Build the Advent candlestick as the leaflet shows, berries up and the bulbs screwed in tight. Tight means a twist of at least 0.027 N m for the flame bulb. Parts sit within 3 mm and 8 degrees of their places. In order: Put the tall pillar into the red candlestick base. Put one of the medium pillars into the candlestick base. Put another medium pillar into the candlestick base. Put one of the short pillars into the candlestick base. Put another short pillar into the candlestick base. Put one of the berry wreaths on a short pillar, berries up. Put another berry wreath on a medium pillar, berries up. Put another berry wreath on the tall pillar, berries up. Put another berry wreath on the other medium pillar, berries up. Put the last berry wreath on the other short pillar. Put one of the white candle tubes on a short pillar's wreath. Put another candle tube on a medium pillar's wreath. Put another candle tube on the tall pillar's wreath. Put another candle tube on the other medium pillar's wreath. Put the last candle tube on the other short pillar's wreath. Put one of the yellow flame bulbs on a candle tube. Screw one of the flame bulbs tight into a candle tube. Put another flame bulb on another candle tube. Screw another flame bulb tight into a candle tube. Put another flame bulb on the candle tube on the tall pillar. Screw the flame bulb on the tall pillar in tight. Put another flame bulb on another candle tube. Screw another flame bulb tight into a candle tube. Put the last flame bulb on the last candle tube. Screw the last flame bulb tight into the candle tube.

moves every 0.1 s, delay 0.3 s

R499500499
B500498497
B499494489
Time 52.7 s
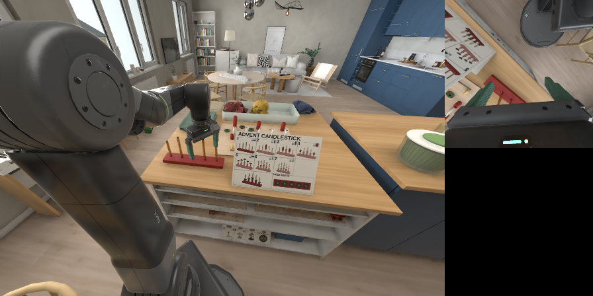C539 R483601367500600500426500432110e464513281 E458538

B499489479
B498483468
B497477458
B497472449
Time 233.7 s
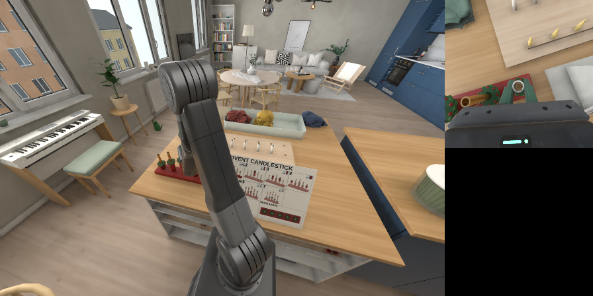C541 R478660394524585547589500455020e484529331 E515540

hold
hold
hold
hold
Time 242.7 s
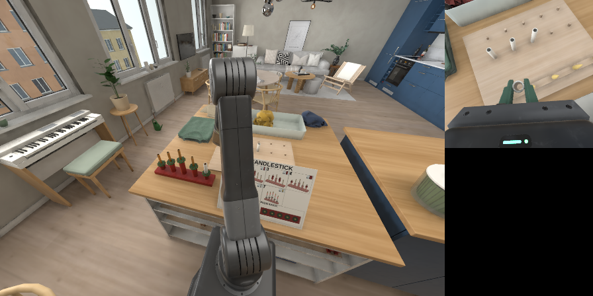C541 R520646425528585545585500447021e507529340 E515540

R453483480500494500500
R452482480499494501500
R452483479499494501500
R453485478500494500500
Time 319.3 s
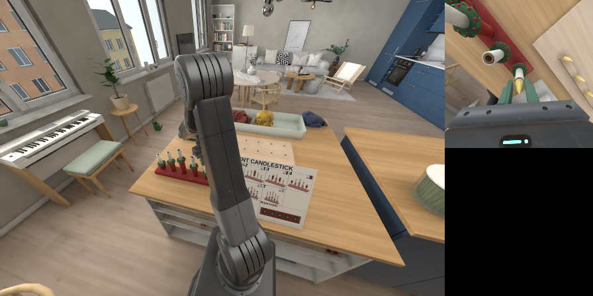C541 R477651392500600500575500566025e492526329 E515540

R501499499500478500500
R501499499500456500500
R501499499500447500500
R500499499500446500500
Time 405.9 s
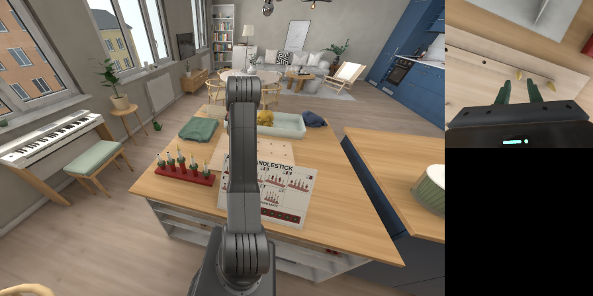C541 R532672418500600500402500480034e516543359 E515540

R500522498
R500514499
R500506499
R500501499
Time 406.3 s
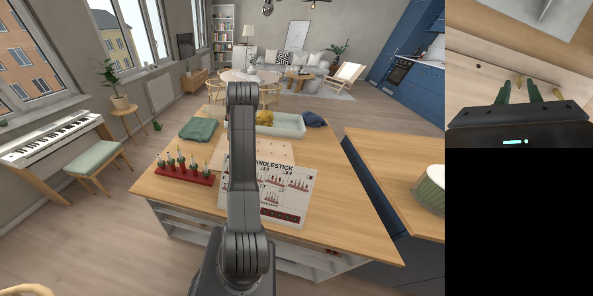C541 R532682417500600500402500480034e516548363 E515540

hold
R500499499500500500475
hold
hold
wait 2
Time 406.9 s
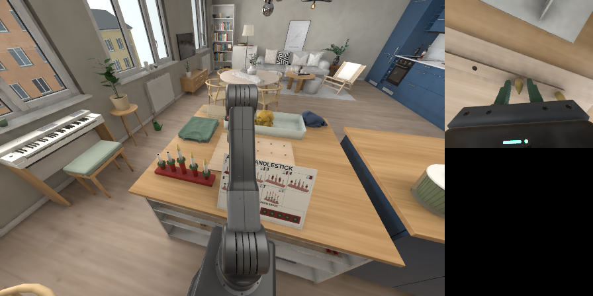C541 R532684417500600500402500480034e516551365 E515540

hold
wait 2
R500496499
R500492499
R501484499
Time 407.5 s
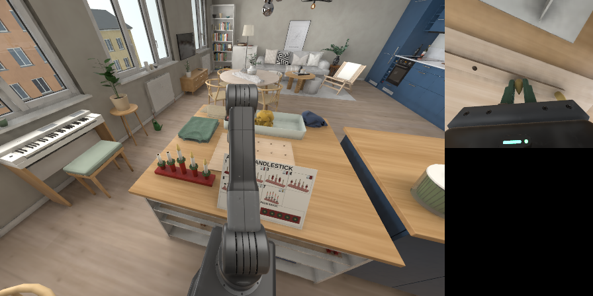C541 R532684417500600500402500480017e516551365 E515540

R501478499
R501479499
R500484499
R500491499
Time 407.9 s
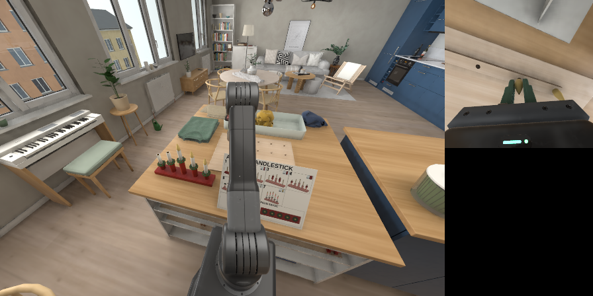C541 R532680417500600500402500480017e516549363 E515540

hold
hold
hold
R496497499500498500500
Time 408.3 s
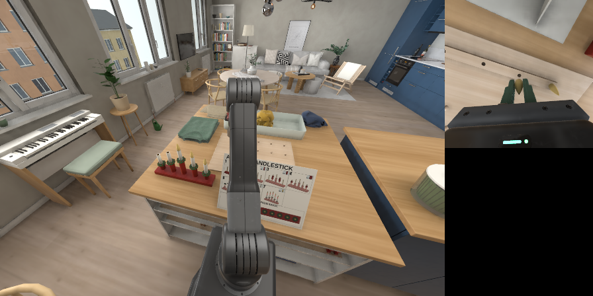C541 R532674417500600500402500480017e516545360 E515540

R492494499500495500500
R485489498500492500500
R478485497500489500500
R471480496500485500500
R468477495500482500500
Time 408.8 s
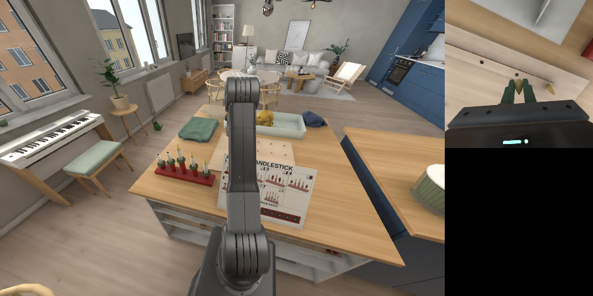C541 R530673417500600500403500475017e515544359 E515540

R466476496500481500500
R465476497500481501500
R465476497500481501500
R466476496500481500500
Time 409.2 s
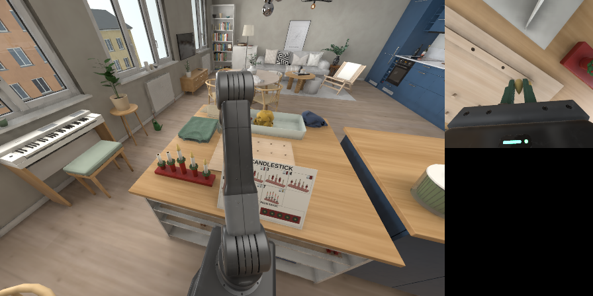C541 R517664416500600500412500453017e509539354 E515540

R466476495500480500500
R466475494500481501500
R466475494500481501500
R467475494500481500500
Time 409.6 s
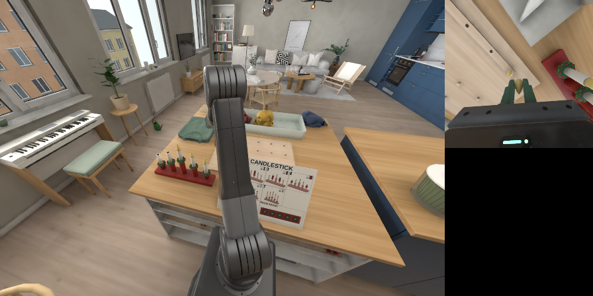C541 R502654414500600500428500430017e503534346 E515540

R466475496500481500500
R466476497500481500500
R467477496500481500500
R467476495500481501500
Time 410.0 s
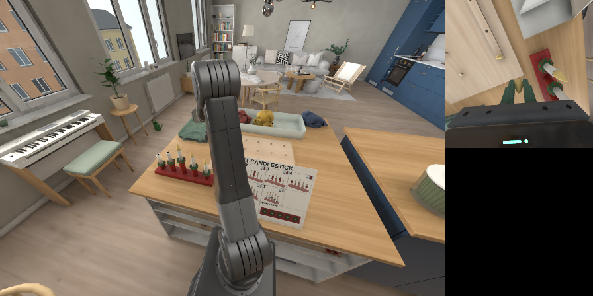C541 R488643412500600500451500413017e498530339 E515540

R466476495500481501500
R465476496500480500500
R465476497500480500500
R466476497500481500500
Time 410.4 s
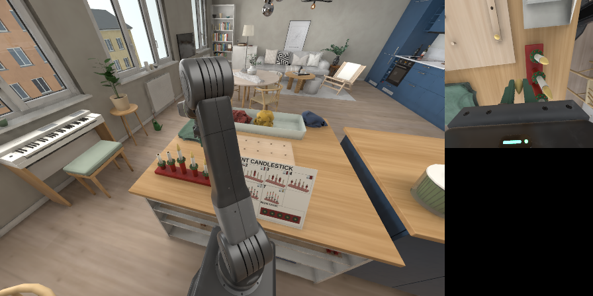C541 R473633411500600500478500402017e493528334 E515540

R466476496500481501500
R465477496500481501500
R465479495500481500500
R464483495500481500500
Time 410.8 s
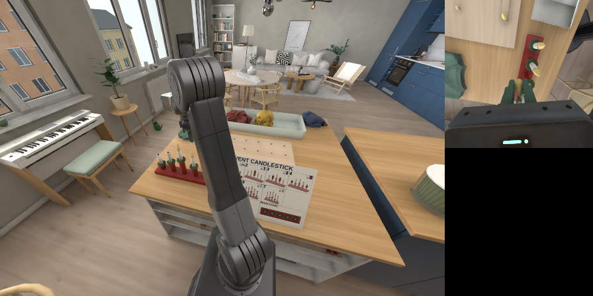C541 R457623410500600500508500400017e488528331 E515540

R464492495500481500500
R466503496500481501500
R469515497500482501500
R473524498500484500500
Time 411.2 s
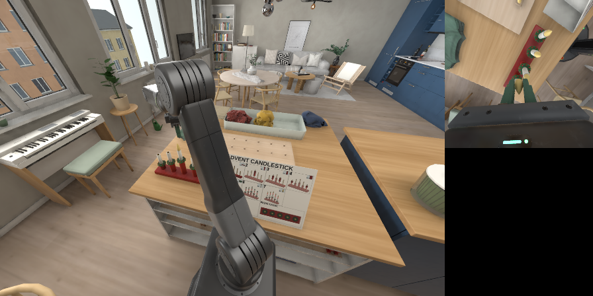C541 R442615408500600500536500407017e483529329 E515540

R477526498500487500500
R482523498500490501500
R488519497500492501500
R492515498500494500500
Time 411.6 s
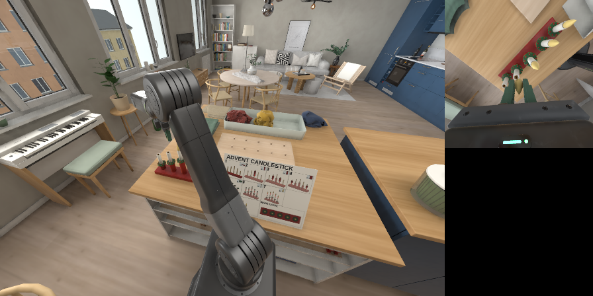C541 R429623407501600500558499419017e475534331 E515540

R496512498
R499509499
R501505499501500501500
hold
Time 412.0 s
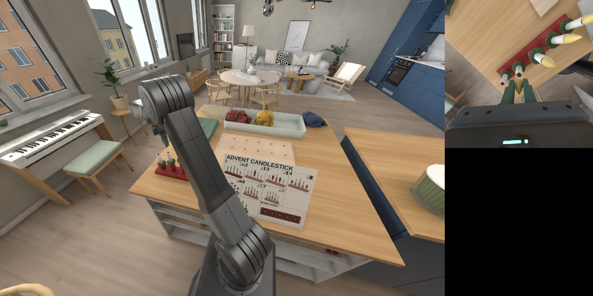C541 R423631406501600499567499426017e470538334 E515540

hold
hold
hold
hold
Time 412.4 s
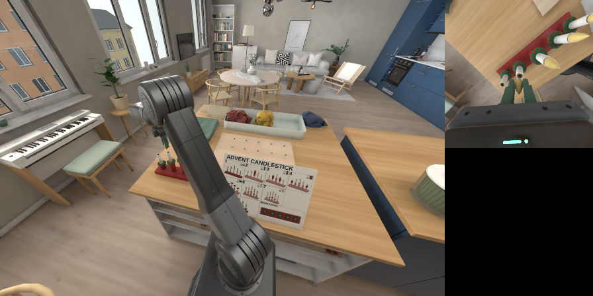C541 R423633406500600500567500426017e469538334 E515540

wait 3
R501509498
R501517498
R501516498
R501510499500500500500
R501507498
R501506498
R500503499
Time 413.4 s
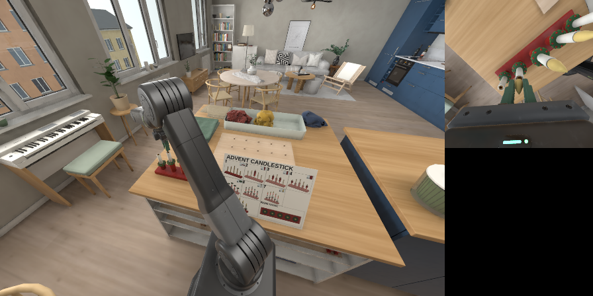C541 R423639406500600500567500426017e468540335 E515540

hold
hold
R500502499500522500500
R500502499500545500500
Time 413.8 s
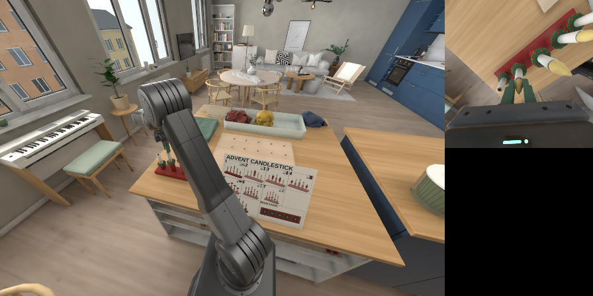C541 R423641406500600500567500426017e467540336 E515540

R500501499500554500500
R499501499500555500500
R499501499500555500500
R499501499501555500500
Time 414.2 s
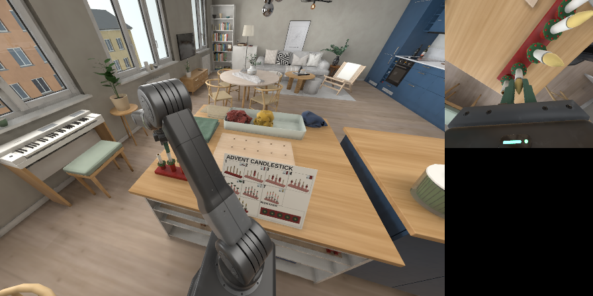C541 R423641406500600500540500408017e467541336 E515540

R499501499501555500500
R499501500500555501500
R499501500500555501500
R500502500500554501500
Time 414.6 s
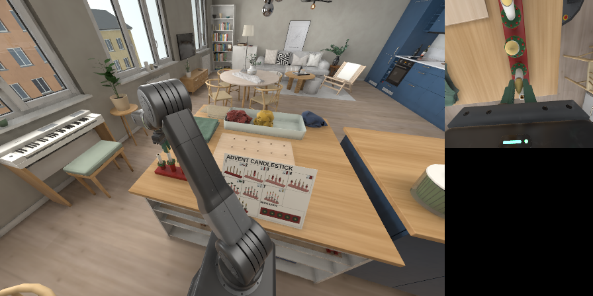C541 R423641406501600500461500408017e467541336 E515540

R500501500501554500500
R500501500500555500500
R500501500500555501500
R500501500501555501500
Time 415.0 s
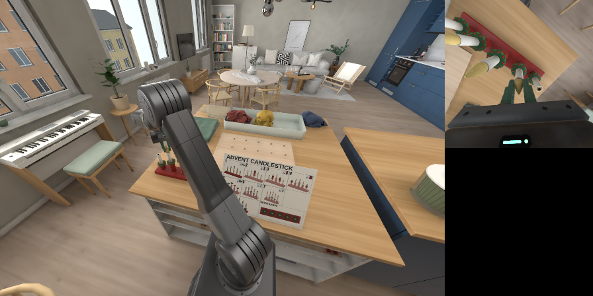C541 R423641406500600500404500473017e467541336 E515540

R500502500501555500500
R500502500500555500500
R500502500500555500500
R501502500500555500500
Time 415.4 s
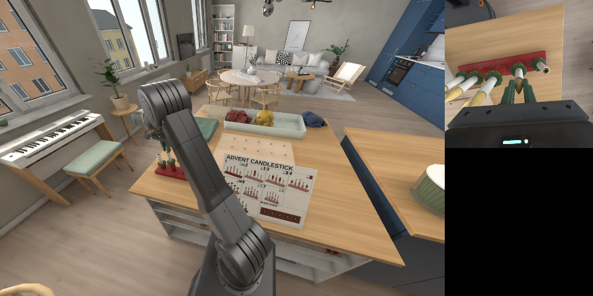C541 R423641406500600500410500543017e467541336 E515540

R501502500501555500500
R501502499501555500500
R501502499500555500500
R501502499500551500515
